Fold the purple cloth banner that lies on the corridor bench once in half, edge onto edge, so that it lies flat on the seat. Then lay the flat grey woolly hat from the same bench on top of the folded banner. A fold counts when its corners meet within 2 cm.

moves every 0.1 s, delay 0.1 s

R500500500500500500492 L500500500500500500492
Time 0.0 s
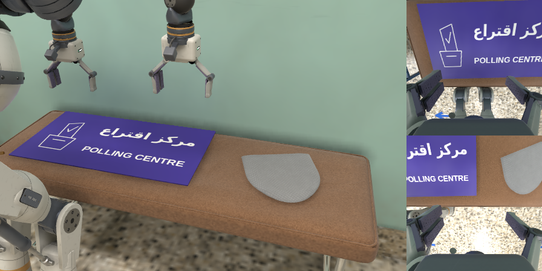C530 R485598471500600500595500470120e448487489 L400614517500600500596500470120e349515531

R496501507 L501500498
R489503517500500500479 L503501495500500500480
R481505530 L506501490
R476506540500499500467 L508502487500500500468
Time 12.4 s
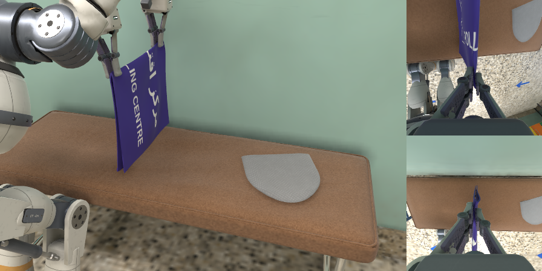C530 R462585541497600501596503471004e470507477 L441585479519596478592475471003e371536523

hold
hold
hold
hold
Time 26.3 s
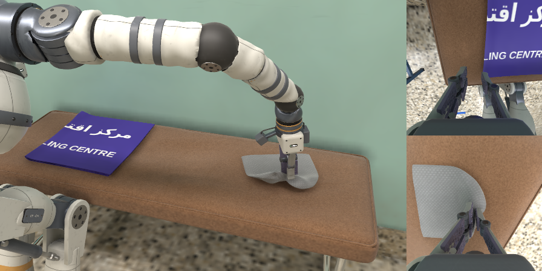C530 R555649461513599509507508401004e503554424 L353632521507599489595490470030e290542531

R491444512e493509474
R488444513499501501500e496501486
R483448518e500495495
R479451522
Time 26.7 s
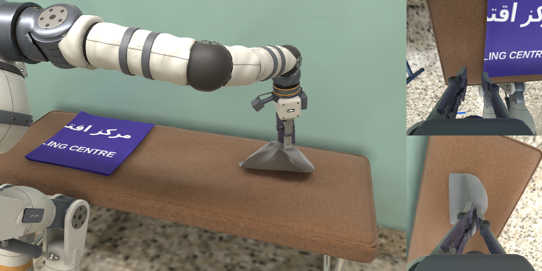C530 R550625466512599509506509401004e499558410 L353632521507599489595490470030e290542531

R472456526500500501500
R466462529
R460471531500501502500
R456477532501501502500
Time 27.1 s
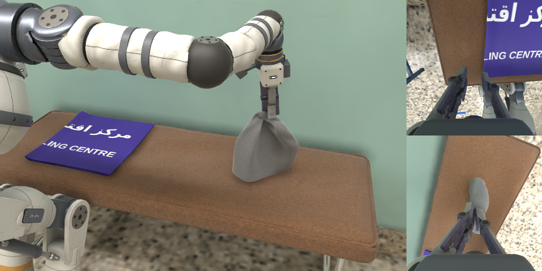C530 R540611476512599509506509401004e500557411 L353632521507599489595490470030e290542531

R453483532501501502500
R452488532
R451492532501501502500
R450495532
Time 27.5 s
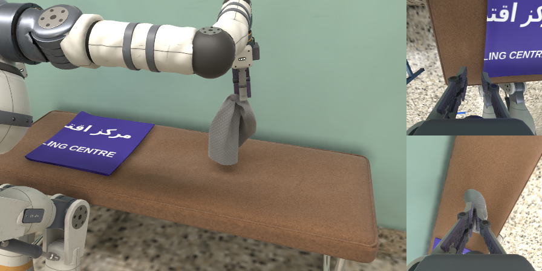C530 R521605488511599510505509401004e501554415 L353632521507599489595490470030e290542531

R449497532502501502500
R449499532
R449500532502500502500
R449500532502500502500
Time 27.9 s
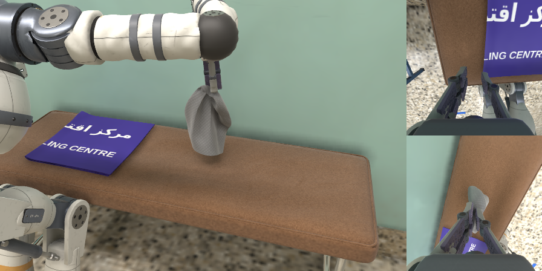C530 R502604500510599510504510401004e503549425 L353632521507599489595490470030e290542531

R449500531
R450500531502501501500
R449500532502501502500
R449499532503501502500
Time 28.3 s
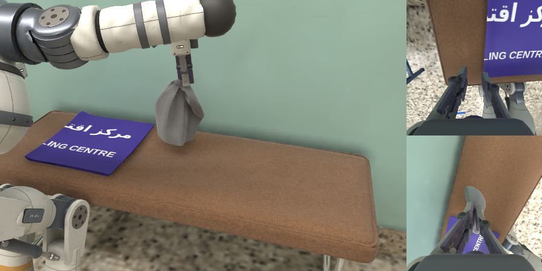C530 R479605514508599511503511401004e502541446 L353632521507599489595490470030e290542531

R449499531
R448499531503500501500
R449500532
R450500532503501502500
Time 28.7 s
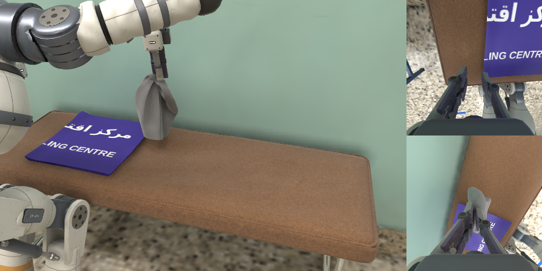C530 R462605524507599513502512401004e498536460 L353632521507599489595490470030e290542531

R450500532e473495544
R450499531503501502500e470498542
R449499532503500501500e466497541
R449499532504500501500e464500538
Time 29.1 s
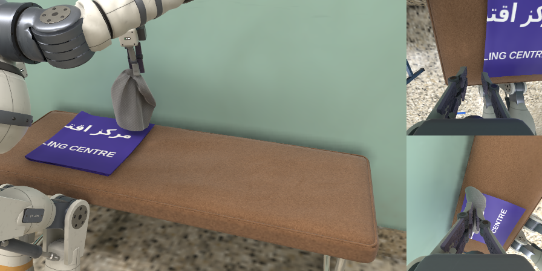C530 R442606536506599514501513401004e487534478 L353632521507599489595490470030e290542531

R449499532
R449499532504501501500
R453499530
R457499527503501501500e464505522
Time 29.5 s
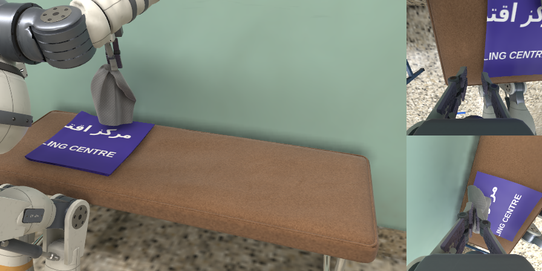C530 R420606549505599516501516401004e467534496 L353632521507599489595490470030e290542531

R464499523503500501500
R470499520503500501500
R478499515
R485499511
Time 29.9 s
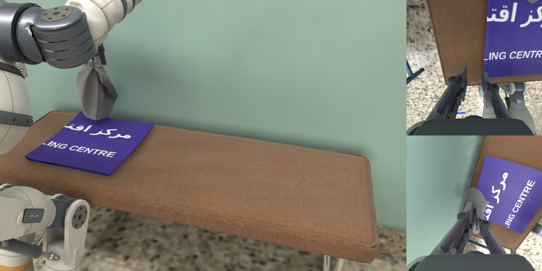C530 R409606556504599517500517401004e457536501 L353632521507599489595490470030e290542531

R492499506
R497499503
hold
hold
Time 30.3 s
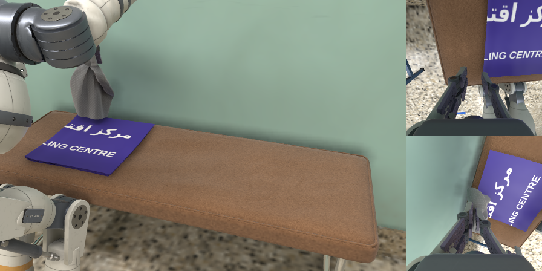C530 R406606558504598518500518402004e453536503 L353632521507599489595490470030e290542531

R500499500501501500500
hold
hold
hold
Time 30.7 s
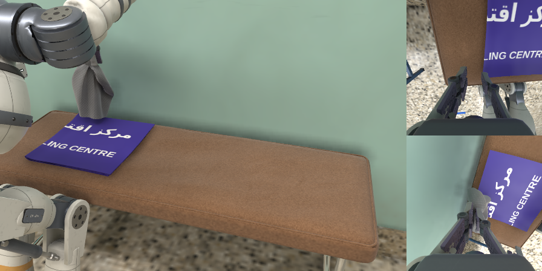C530 R406606558504598519500519402004e453536503 L353632521507599489595490470030e290542531

hold
hold
hold
hold
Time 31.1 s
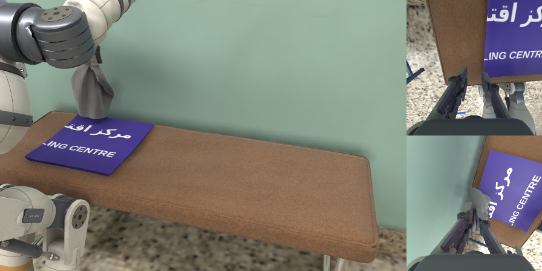C530 R406606558504598519500519402004e453536503 L353632521507599489595490470030e290542531

hold
hold
hold
hold
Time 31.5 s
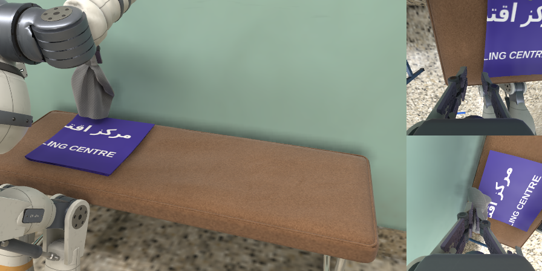C530 R406606558504598519500519402004e453536503 L353632521507599489595490470030e290542531

hold
hold
hold
hold
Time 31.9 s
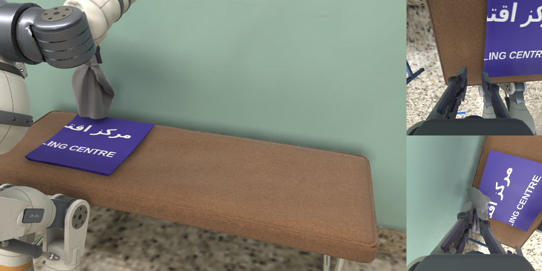C530 R406606558504598519500519402004e453536503 L353632521507599489595490470030e290542531

hold
hold
hold
hold
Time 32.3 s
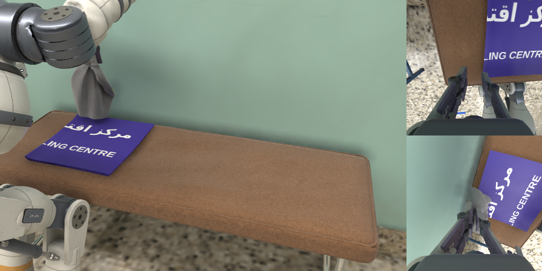C530 R406606558504598519500519402004e453536503 L353632521507599489595490470030e290542531

hold
hold
hold
hold
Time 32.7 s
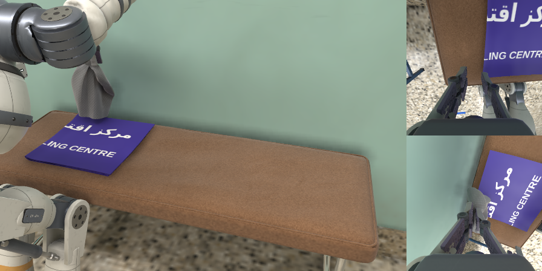C530 R406606558504598519500519402004e453536503 L353632521507599489595490470030e290542531

hold
hold
hold
hold
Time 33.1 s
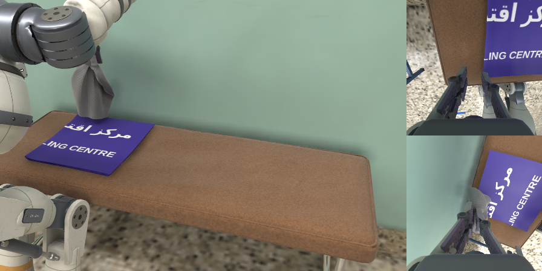C530 R406606558504598519500519402004e453536503 L353632521507599489595490470030e290542531

hold
hold
hold
hold
hold
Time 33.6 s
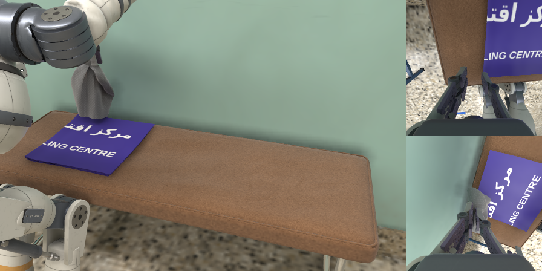C530 R406606558504598519500519402004e453536503 L353632521507599489595490470030e290542531

hold
R501506490500500501500
R501514479500500502500e515504496
R501524467499499503500e521508494
R500530462498499503500e521512494
R500535460497499503500
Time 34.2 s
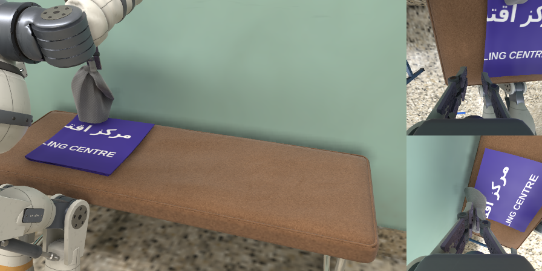C530 R406611551502598519500519402004e458537501 L353632521507599489595490470030e290542531

R500535461497500503500
R501538461497500504500
R501539461497500504500
R500539461497499504500e512523496
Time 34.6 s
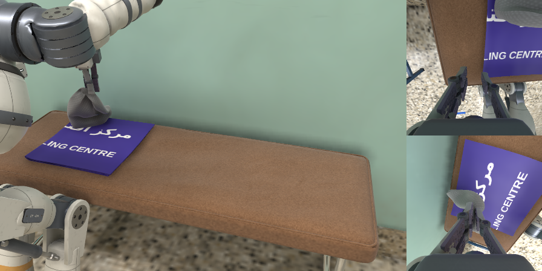C530 R406625536498599516499516401004e464542499 L353632521507599489595490470030e290542531

R500538462497499503500e515538493
R500538462497499503500e522558485
R501538462497500503500e523568477
R501539461497500504500e520566471
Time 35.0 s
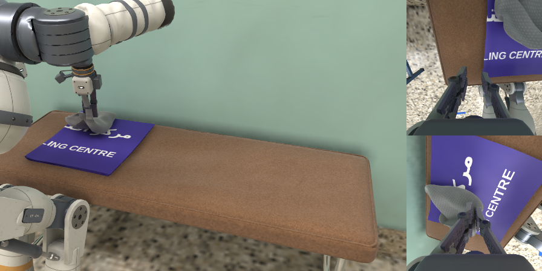C530 R406640521493599512500512401004e470557496 L353632521507599489595490470030e290542531

R501536462498500503500e514555470
R501529468e509540475
R500520477499500501531e505526482
R500511487
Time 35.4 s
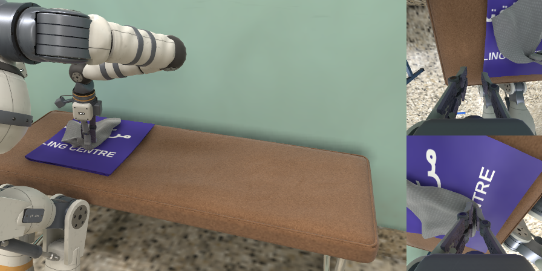C530 R406654506489599509500509400004e476579486 L353632521507599489595490470030e290542531

hold
hold
hold
hold
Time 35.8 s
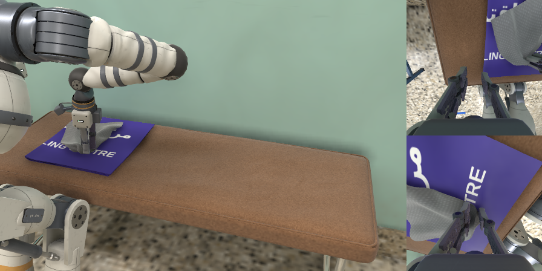C530 R406656503488599509500509400035e477582483 L353632521507599489595490470030e290542531

hold
hold
hold
R501488492e506504492
R503475484499500501500e511505486
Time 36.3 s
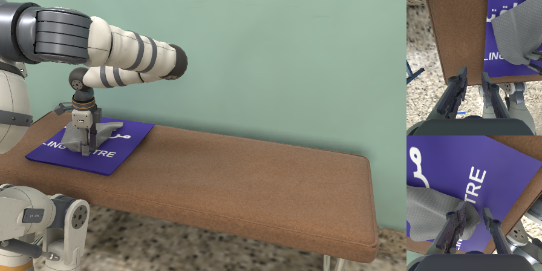C530 R406656503488599508500508400035e477582482 L353632521507599489595490470030e290542531

R509462486498500502500e517494486
R514454494497500502500e519480491
R518449502497500502500
R520449505496500502500
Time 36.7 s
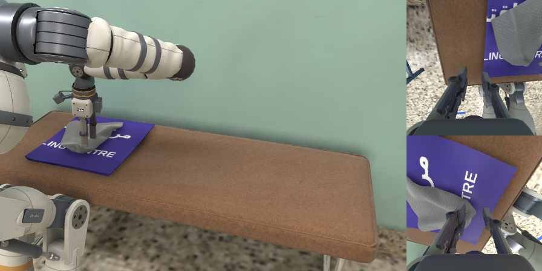C530 R410640499486599506499506400035e485576478 L353632521507599489595490470030e290542531

R518457506496500502500
R514466506
R507481503498499501500
R503492501
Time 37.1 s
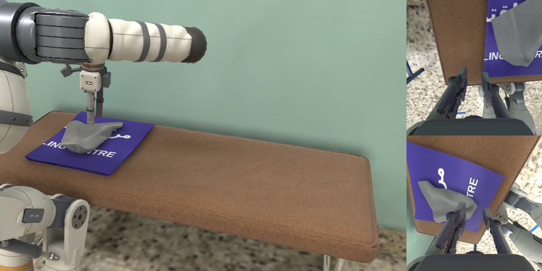C530 R417625501484599503499503400035e490567475 L353632521507599489595490470030e290542531

R500499500
hold
hold
hold
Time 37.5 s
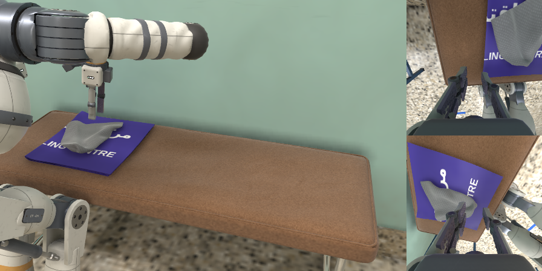C530 R417624501483599502500502400035e490566475 L353632521507599489595490470030e290542531

hold
hold
hold
hold
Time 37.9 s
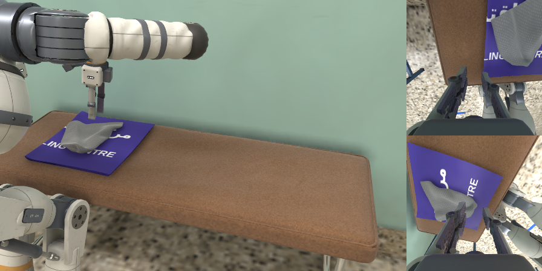C530 R417624501483599502500502400035e490566475 L353632521507599489595490470030e290542531

hold
hold
hold
hold
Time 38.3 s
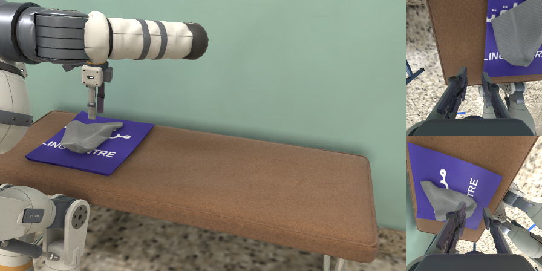C530 R417624501483599502500502400035e490566475 L353632521507599489595490470030e290542531

done
